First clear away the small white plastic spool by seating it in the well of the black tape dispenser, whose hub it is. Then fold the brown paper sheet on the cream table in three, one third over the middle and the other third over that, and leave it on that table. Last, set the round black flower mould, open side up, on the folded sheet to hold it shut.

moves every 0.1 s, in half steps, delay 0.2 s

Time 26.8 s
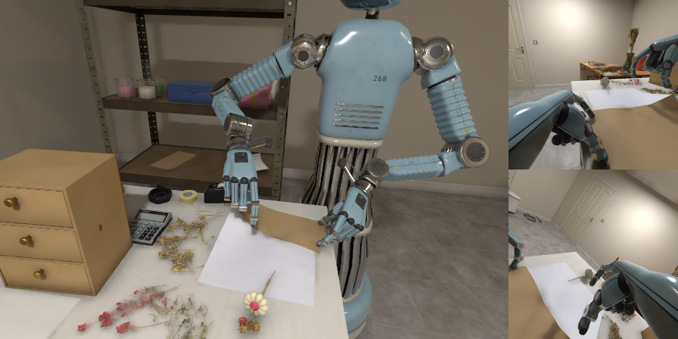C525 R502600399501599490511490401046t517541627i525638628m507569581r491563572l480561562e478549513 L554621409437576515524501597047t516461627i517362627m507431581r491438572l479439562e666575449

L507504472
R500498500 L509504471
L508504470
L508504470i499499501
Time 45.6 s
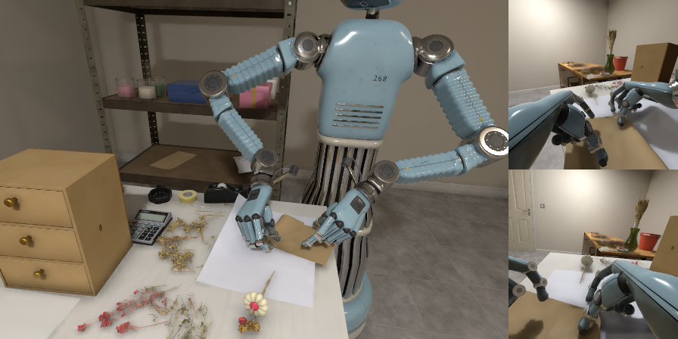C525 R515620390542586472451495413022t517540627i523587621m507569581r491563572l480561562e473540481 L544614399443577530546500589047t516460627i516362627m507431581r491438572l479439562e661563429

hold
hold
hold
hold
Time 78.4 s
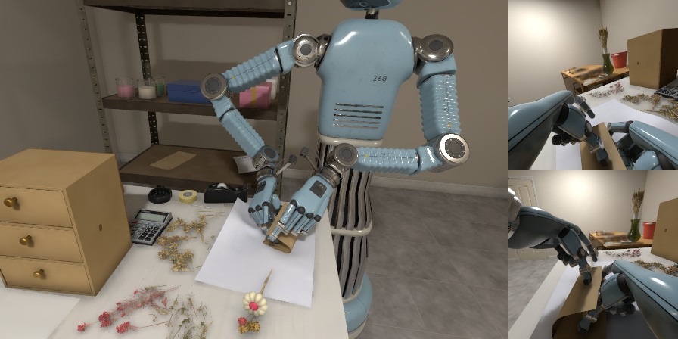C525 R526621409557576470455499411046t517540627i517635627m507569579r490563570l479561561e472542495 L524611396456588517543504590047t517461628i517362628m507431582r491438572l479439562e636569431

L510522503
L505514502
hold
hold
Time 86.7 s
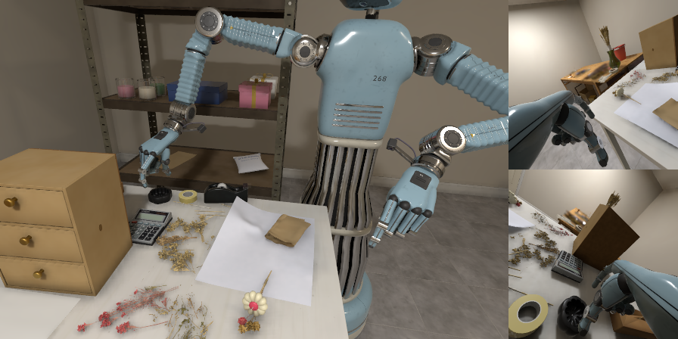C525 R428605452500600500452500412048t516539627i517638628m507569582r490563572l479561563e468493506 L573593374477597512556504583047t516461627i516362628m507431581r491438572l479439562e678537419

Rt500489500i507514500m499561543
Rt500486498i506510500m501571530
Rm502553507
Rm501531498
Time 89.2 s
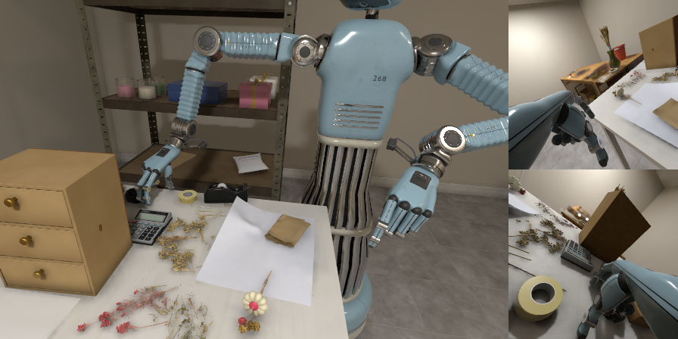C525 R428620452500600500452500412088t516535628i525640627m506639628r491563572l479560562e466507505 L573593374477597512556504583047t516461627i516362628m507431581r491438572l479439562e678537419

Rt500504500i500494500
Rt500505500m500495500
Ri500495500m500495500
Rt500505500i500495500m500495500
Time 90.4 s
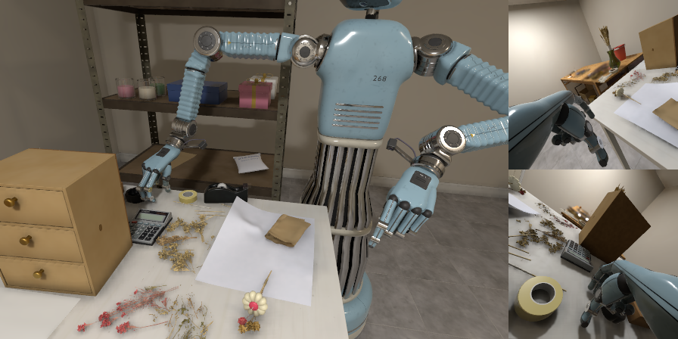C525 R428620452500600500452500412053t517552628i525622627m507622627r491563572l479560563e466507505 L573593374477597512556504583047t516461627i516362628m507431581r491438572l479439562e678537419

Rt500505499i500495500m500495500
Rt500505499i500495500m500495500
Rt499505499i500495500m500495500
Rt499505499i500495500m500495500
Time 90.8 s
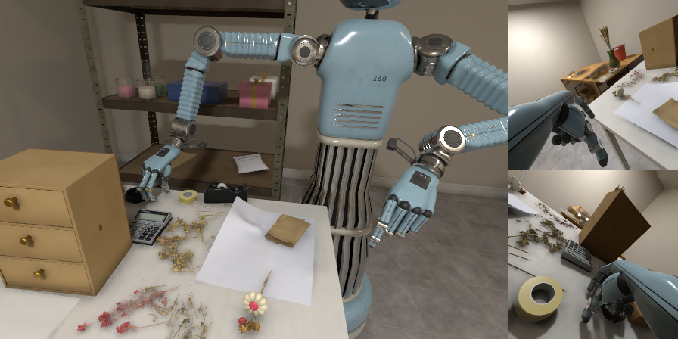C525 R428620452500600500452500412039t517560627i525616627m507616627r491563572l479560563e466507505 L573593374477597512556504583047t516461627i516362628m507431581r491438572l479439562e678537419

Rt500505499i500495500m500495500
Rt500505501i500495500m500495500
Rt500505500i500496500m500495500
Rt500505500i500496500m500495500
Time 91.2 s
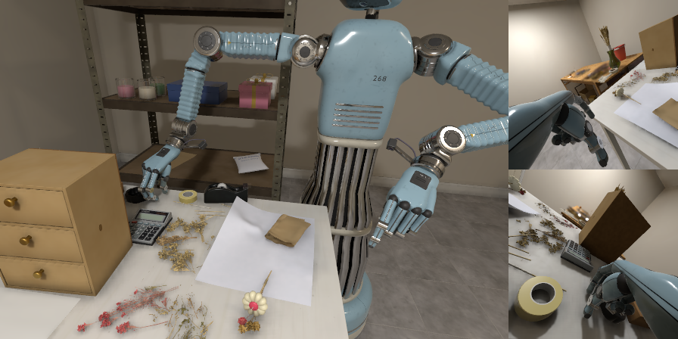C525 R428620452500600500452500412026t516567626i525610627m507610627r491563572l479560563e466507505 L573593374477597512556504583047t516461627i516362628m507431581r491438572l479439562e678537419

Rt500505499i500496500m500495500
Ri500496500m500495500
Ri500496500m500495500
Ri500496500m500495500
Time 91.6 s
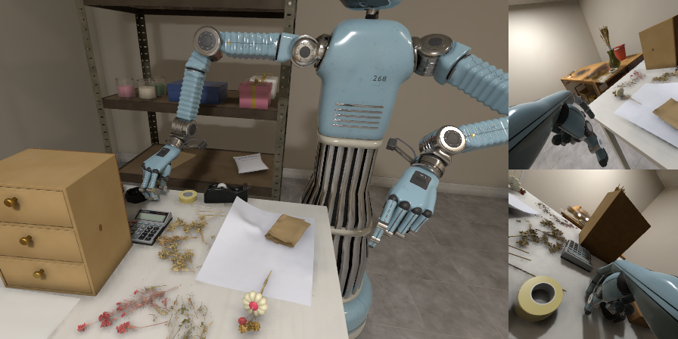C525 R428620452500600500452500412013t516574626i525604627m507603627r491563572l479560563e466507505 L573593374477597512556504583047t516461627i516362628m507431581r491438572l479439562e678537419

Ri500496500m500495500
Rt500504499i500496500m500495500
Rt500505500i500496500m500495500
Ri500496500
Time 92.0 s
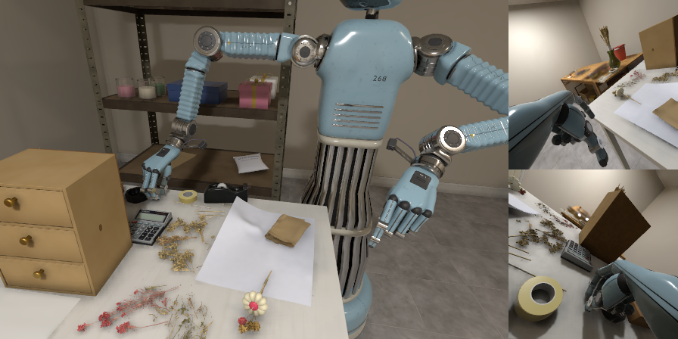C525 R428620452500600500452500412006t516575626i525599627m507596627r491563572l479560563e466507505 L573593374477597512556504583047t516461627i516362628m507431581r491438572l479439562e678537419

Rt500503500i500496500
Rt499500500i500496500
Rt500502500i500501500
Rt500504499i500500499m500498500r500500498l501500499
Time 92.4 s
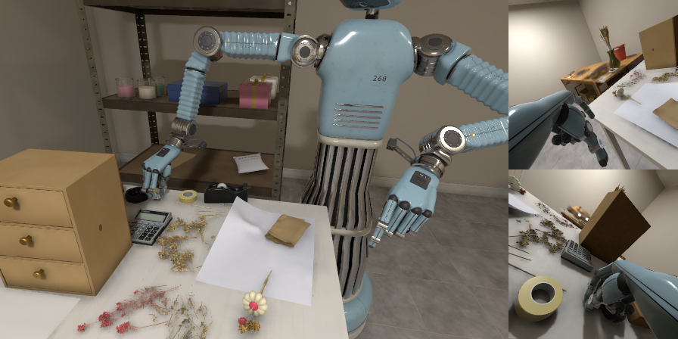C525 R428620452500600500452500412000t517580626i525595627m507593627r491563572l479560563e466507505 L573593374477597512556504583047t516461627i516362628m507431581r491438572l479439562e678537419

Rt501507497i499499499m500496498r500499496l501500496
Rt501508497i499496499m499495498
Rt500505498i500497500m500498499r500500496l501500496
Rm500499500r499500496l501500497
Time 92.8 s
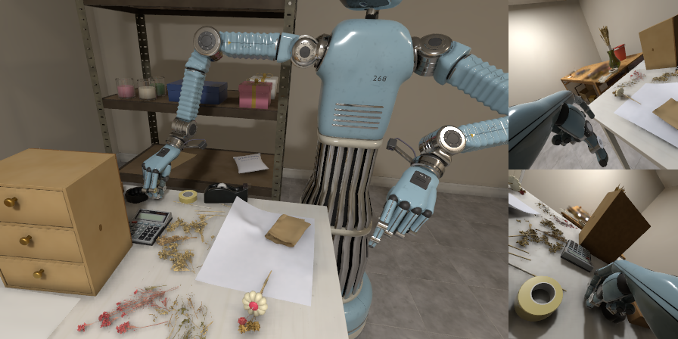C525 R428620452500600500452500412000t517583625i525594626m507592627r491562569l480561559e466507505 L573593374477597512556504583047t516461627i516362628m507431581r491438572l479439562e678537419

R497486499t499500500i501500501m500503501l500500498
R494456500t499483505i503516504m501516504r499500500l501500501
R478438499500498500500t499465506i504536504m501539502r500501504l500500502
R453452497500492500500t500454503i500540501m500547500r500502504
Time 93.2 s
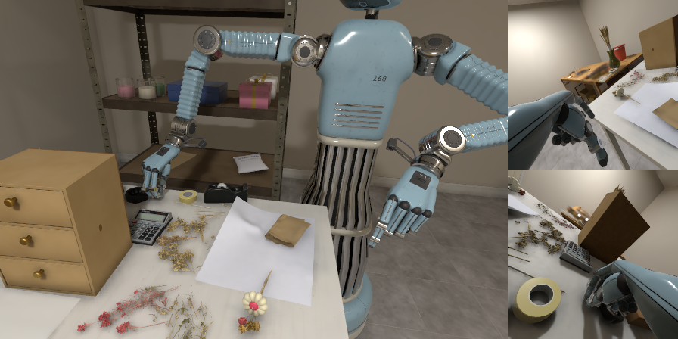C525 R427616452500600500452500412000t516581626i526596628m507596628r491561566l479561557e466503506 L573593374477597512556504583047t516461627i516362628m507431581r491438572l479439562e678537419

R431474496500488500500t501465500i498534497m499534498r500502504l500500502
R420490496499488498500t500477498i496521496m499520497r500501503l501500502
R432494498500490500500l501500502
R466498499500494500500t500496499i499505499m500504499l501500502
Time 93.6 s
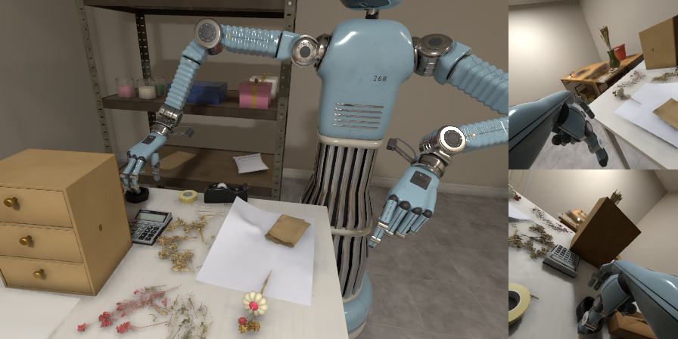C525 R412609451500600500460500408094t516533629i526643628m507644628r491563571l479561560e466504505 L573593374477597512556504583047t516461627i516362628m507431581r491438572l479439562e678537419

Rl501500502
R500500500
hold
hold
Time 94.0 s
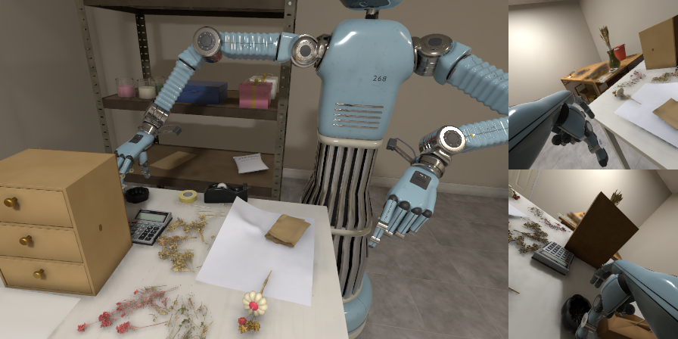C525 R409608451500600500461500408099t516531628i525646628m507646628r491563572l479561562e466507504 L573593374476597512556504583047t516461627i516362628m507431581r491438572l479439562e678537419

R501524502t500503499i500497500m500497500
R501548504t500503500i500499500m500499500
R503554501t500507501i500496501m500496500r499500497l501500498
R500544500t500502500i500499500m500499500r500500499l501500500e501544485
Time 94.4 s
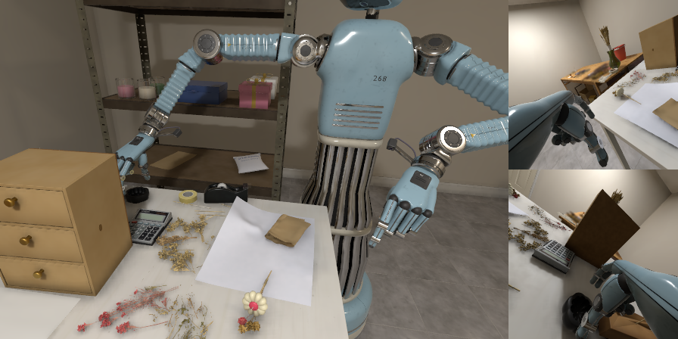C525 R409614451500600500461500408095t516532628i525644628m507645628r491563572l479561562e466512503 L574593374476597512556504583047t516461627i516362628m507431581r491438572l479439562e678537419

R500526500t500504500i500496500m500496500r500500497l501500498e502526487
Rt500498499i500501500m500499500r500500501l500500501e501508497
Rt500503499i500498500m500496500r499500498l500500499
Rt500499499i500502500m500502500r499500501l500500502
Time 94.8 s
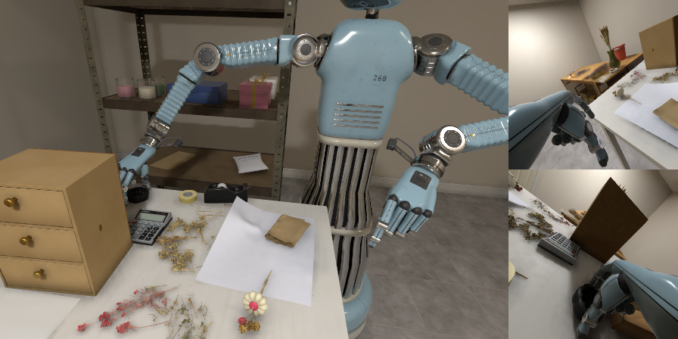C525 R409620451500600500461500408089t516536628i525641628m507642628r491563570l480561561e466519502 L573593374477597512556504583047t516461627i516362628m507431581r491438572l479439562e678537419

Rt500497499i500496499m500495499r500500501
Rt500496500i500496500m500495500
Rm500495500l501500501
Ri500495500m500495500
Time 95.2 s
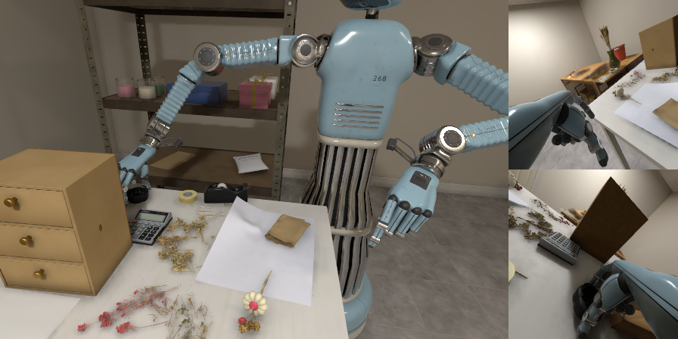C525 R409620451500600500461500408089t516534627i525639627m507638627r491563572l479561563e466518502 L573593374477597512556504583047t516461627i516362628m507431581r491438572l479439562e678537419

Rm500495500
Ri500496500m500495500
Ri500495500m500495500
Ri500495500m500495500
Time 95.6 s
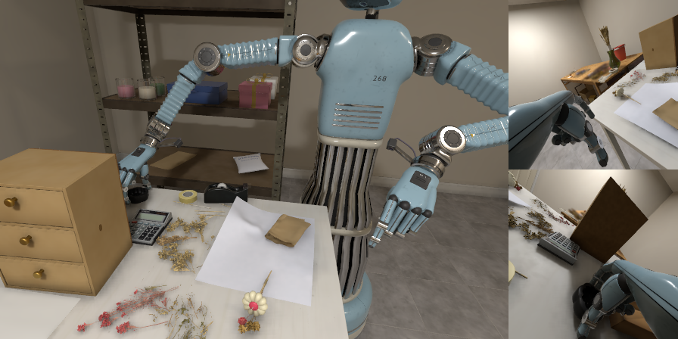C525 R409620451500600500461500408084t516532627i525634627m507632627r491563572l479560563e466518502 L573593374477597512556504583047t516461627i516362628m507431581r491438572l479439562e678537419

Ri500495500m500495500
Ri500495500m500495500
Ri500495500m500501500
Ri500495500m500502500
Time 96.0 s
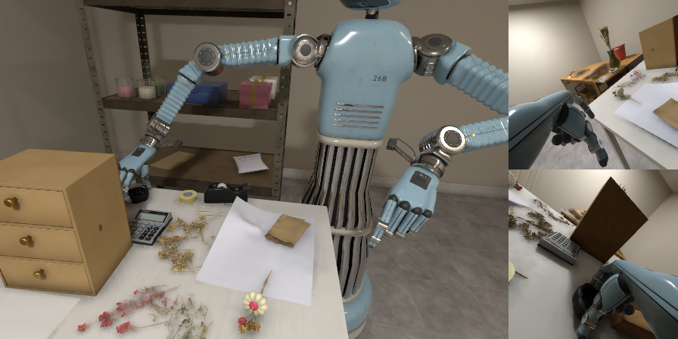C525 R409620451500600500461500408078t516532627i525627627m507626627r491563572l479560563e466518502 L573593374477597512556504583047t516461627i516362628m507431581r491438572l479439562e678537419

Ri500495500
Rt500501500i500499500m500498500l501500500
Rt500505501i500499500m500495500r500500497l501500498
Rt500508502i500497500m500494500r500499496l501500496
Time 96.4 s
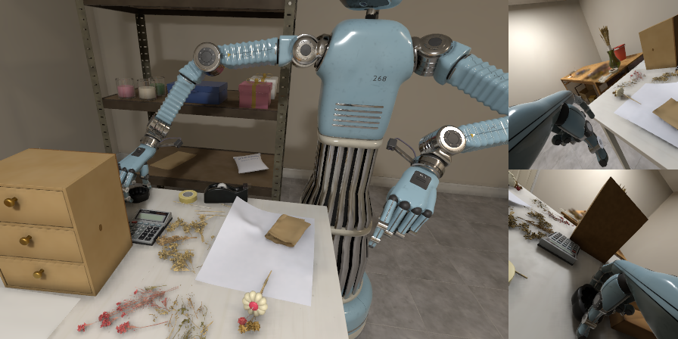C525 R409620451500600500461500408077t516532627i525624627m507627627r491563572l479560563e466518502 L573593374477597512556504583047t516461627i516362628m507431581r491438572l479439562e678537419

Rt500505501i500498500m500497500
Rt500503499i500497500m500498500r500500496l501500496
Rt500502499i500497500m500498500r500500496l501500497
Rt500503500m500497500l501500497
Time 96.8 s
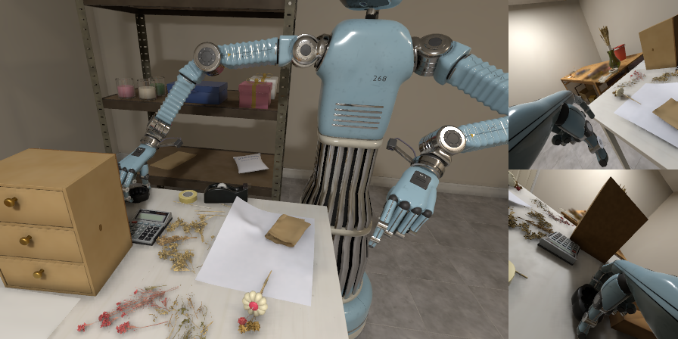C525 R409620451500600500461500408072t516535627i525624627m507624627r491562567l480561558e466518502 L573593374477597512556504583047t516461627i516362628m507431581r491438572l479439562e678537419

Rt500504501i500496500r499500497l500500497
Rt500505501r499500497l500501497
Ri499495500m500496500e501504508
Rt500506501r500501497l500501498e502508518
Rl500501498e503508522
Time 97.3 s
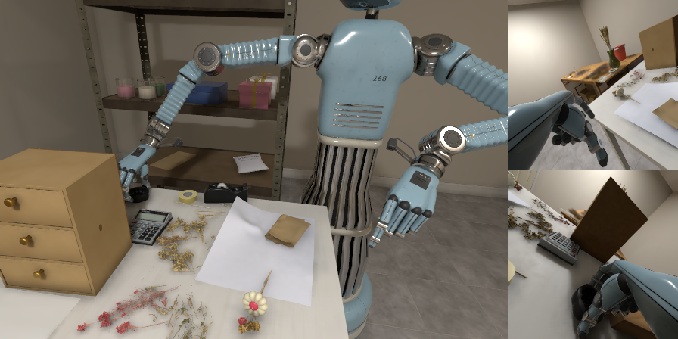C525 R409620451500600500461500408071t516536627i526623628m507624627r491562563l479561554e466519502 L573593374477597512556504583047t516461627i516362628m507431581r491438572l479439562e678537419

Ri500495500m500496499r500501497l500501498e503508520
Rl500500498e505506521
Rr499501498e505508521
Re505512521
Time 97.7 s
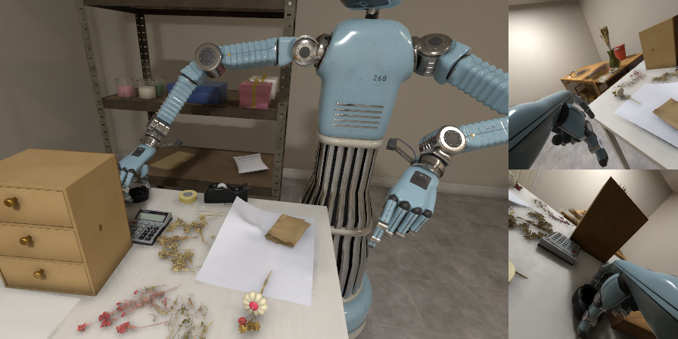C525 R409620451500600500461500408069t516537628i525623628m507623627r491562560l478563552e467520507 L573593374477597512556504583047t516461627i516362628m507431581r491438572l479439562e678537419

Re505514520
Rt500506501r500502499e507510519
R502492499e505504521
R506460498e501470527
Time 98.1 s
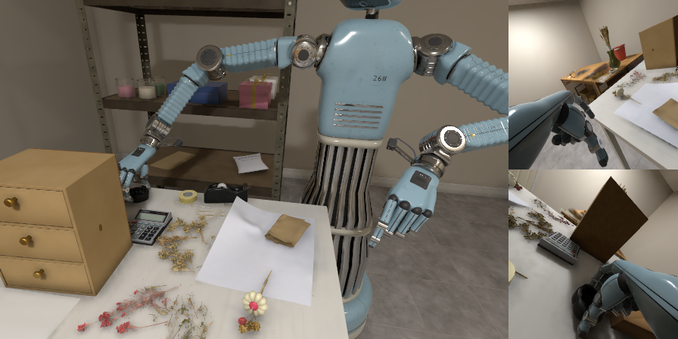C525 R409620451500600500461500408069t516537628i526622628m507623627r490563559l478562551e468523511 L573593374477597512556504583047t516461627i516362628m507431581r491438572l479439562e678537419

R509426497
R517412494
R526418491
R541436484
